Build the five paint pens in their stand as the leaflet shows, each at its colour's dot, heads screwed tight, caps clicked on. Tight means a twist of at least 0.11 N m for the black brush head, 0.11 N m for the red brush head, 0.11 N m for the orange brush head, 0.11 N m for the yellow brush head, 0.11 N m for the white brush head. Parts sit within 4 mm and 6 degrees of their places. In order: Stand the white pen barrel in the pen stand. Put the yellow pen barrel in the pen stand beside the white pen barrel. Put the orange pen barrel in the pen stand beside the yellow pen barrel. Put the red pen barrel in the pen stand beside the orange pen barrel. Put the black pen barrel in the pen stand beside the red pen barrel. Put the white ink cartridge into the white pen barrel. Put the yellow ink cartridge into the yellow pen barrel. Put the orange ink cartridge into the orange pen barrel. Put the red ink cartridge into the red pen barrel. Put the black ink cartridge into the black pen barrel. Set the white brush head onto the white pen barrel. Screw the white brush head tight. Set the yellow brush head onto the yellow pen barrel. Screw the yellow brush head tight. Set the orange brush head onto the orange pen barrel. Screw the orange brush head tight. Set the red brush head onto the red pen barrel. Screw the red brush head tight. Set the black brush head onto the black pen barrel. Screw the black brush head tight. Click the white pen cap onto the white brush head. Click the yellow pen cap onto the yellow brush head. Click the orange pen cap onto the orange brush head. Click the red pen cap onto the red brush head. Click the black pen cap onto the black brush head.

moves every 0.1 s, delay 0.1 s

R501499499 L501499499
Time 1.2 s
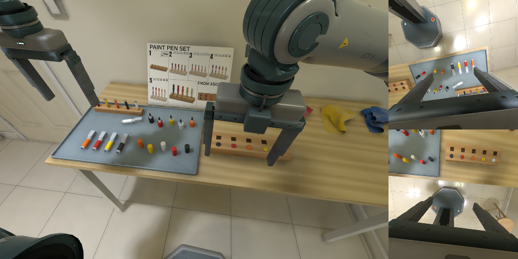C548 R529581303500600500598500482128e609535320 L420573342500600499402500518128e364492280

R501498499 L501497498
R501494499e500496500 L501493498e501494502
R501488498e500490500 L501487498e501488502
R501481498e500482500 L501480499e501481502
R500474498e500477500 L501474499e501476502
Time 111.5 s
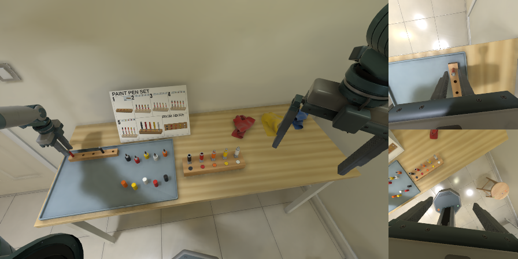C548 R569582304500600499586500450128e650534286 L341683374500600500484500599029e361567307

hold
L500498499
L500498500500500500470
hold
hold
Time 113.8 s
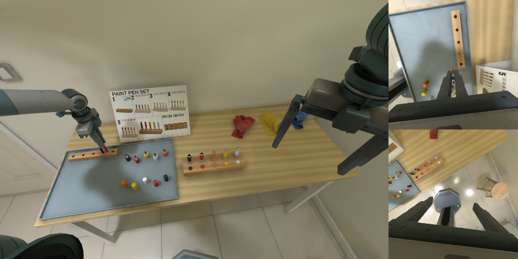C548 R569582305500600499586499450128e650533286 L400663373499600500484500599010e363551311

L590486494
L591487493e541496542
L591489491e548496544
L591489491e552495544
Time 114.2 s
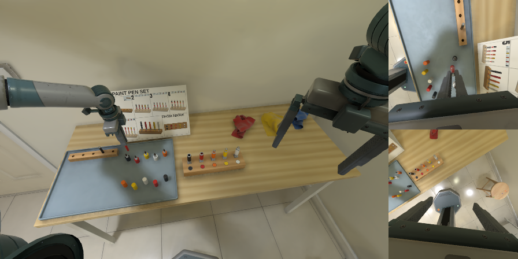C548 R569582304500600499586500450128e650533286 L428659371499600500484500599010e374550324

L591488492e556496543
L590487493e560497541
L589488492e564498539
L590489493e567499536
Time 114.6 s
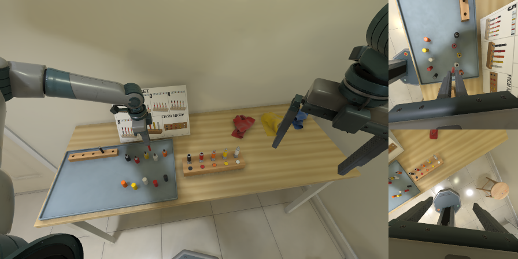C548 R569582304500600499586500450128e650533286 L457655370499600500484500599010e392548337

L591490494e573502534
L591492494e576503530
L590494493e579505526
L588497494e578506520
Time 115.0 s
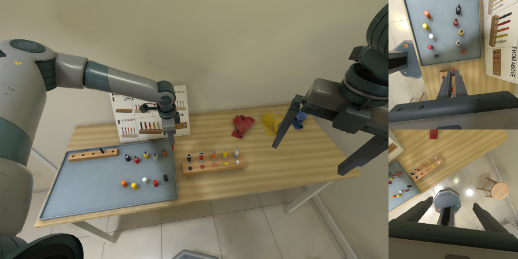C548 R569583304500600499586500450128e649534286 L485653368499600499484500599010e415549347

L581500495e574509515
L564505496e561510510
L544509497e543513505
L524508498
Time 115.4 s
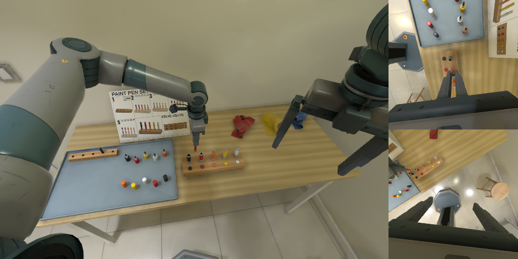C548 R569582304500600500586500450128e649533286 L511653367499600499484500599010e435550351

L510505499
hold
hold
hold
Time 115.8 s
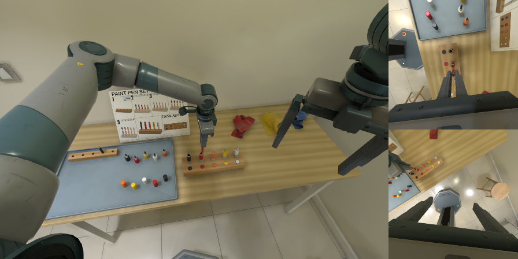C548 R569582304500600500586500450128e649533286 L514655367499600500484500599010e438552351

hold
hold
hold
L497499499
hold
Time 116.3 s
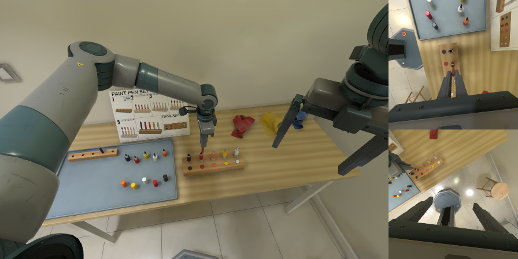C548 R569582304500600499586500450128e649533286 L514655367499600500484500599010e438552351

L497499499
hold
hold
hold
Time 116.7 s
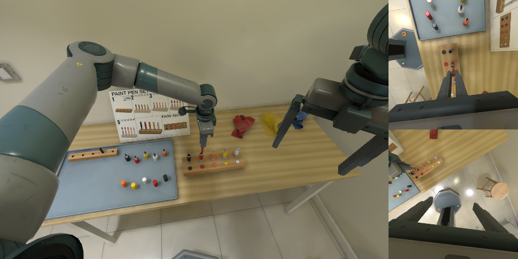C548 R569582304500600499586500450128e649533286 L513655367499600500484500599010e437552351

L497500497
L496502496
L495505496
L497509496
L498515497
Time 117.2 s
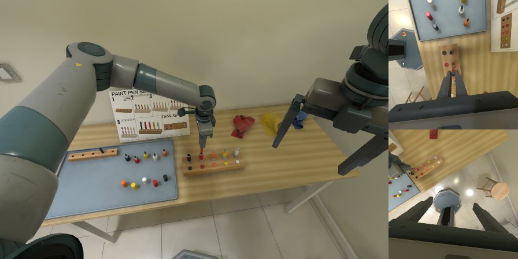C548 R569582304500600499586500450128e649533286 L512657366499600500484500599010e437553351

L499522498
L499527498
L498531498
L497531498e508519499
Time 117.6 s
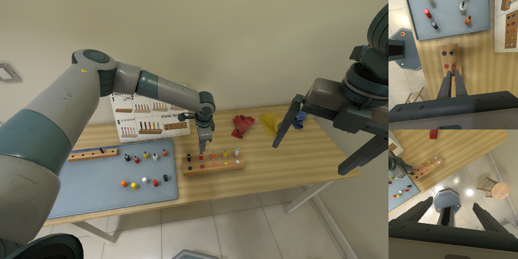C548 R569582304500600499586500450128e649533286 L512665366499600499484500599010e438559351

L497528499e508516499
L498519498e506512499
Le503509499
hold
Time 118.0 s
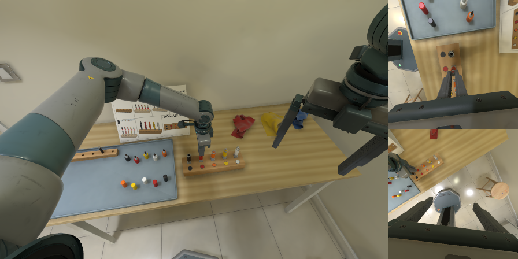C548 R569582304500600499586500450128e649533286 L512672366500600500484500599010e439563351

hold
hold
L499500498499500500519
hold
L499500499
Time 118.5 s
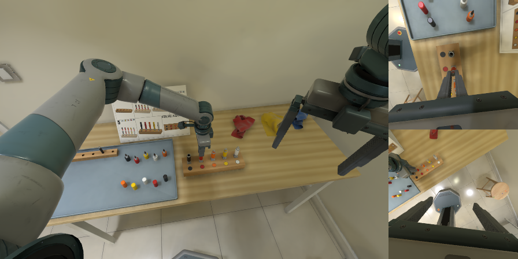C548 R569583304500600499586500450128e649533286 L512673366500600500484500599029e439563351

hold
hold
hold
L493487500
L483475502
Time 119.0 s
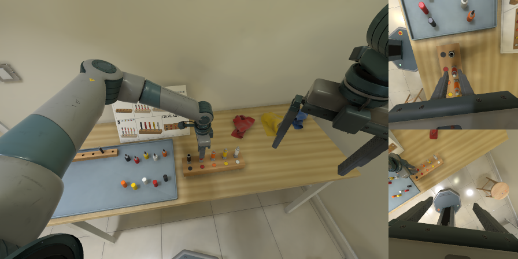C548 R569582304500600499586500450128e649533286 L512673366500600499484501599029e439563351

L462469505
L441472507e446478494
L425482509e435482489
L416491509500500500500e431488484
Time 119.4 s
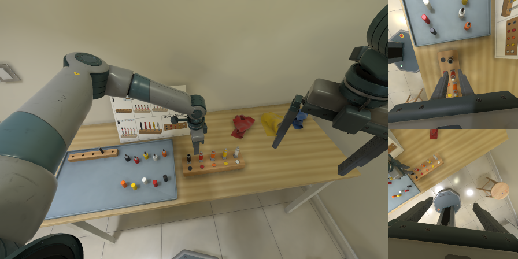C548 R569583304500600499586500450128e649533286 L500664367500600500484500599029e423556349

L412498510e432494480
L411501510e433496476
L411504509e434497472
L410506508e438498470
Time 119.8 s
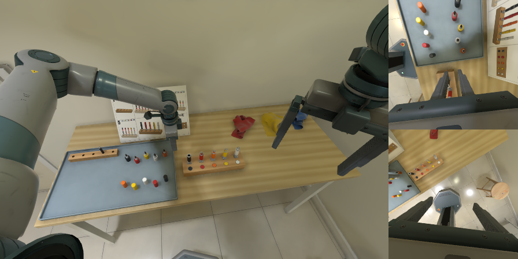C548 R569583304500600499586500450128e650534286 L473664371500600500484500599029e401554342

L409508509
L408510510
L410510510
L411510509e458504468
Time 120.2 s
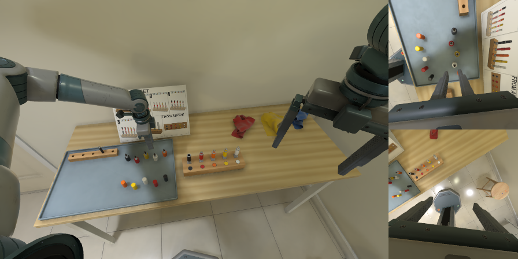C548 R569582304500600500586500450128e650533286 L440666375500600500484500599029e383554331

L412509509e463503469
L412507510e467501470
L410507510
L409508510
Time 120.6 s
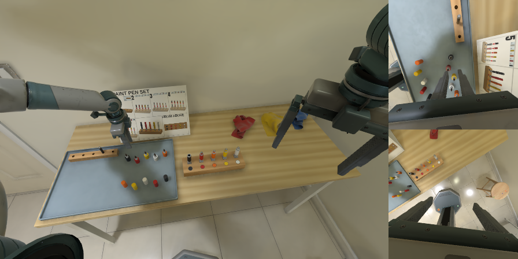C548 R569583304500600499586500450128e650534286 L416670378500600499484501599029e371556320

L411511508
L417515506e486510483
L433517504
L451518502
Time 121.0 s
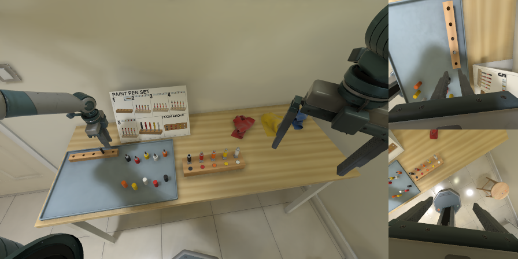C548 R569583304500600499586500450128e650534286 L388674380500600499484501599029e365559314

L471512501
L486506500
hold
hold
